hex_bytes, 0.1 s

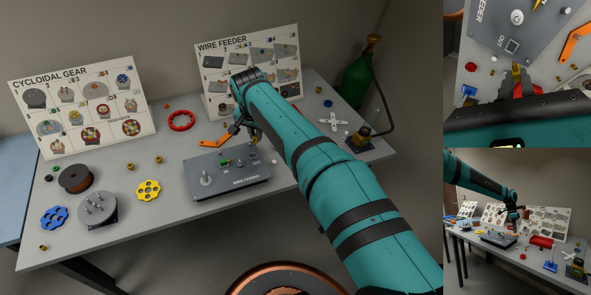R 76 621 567, 14 98 13, -87 6 48, 15. Camera 734, -5 76 64, 100 6 0

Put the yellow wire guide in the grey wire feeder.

8567D68098467CD9C6FFC
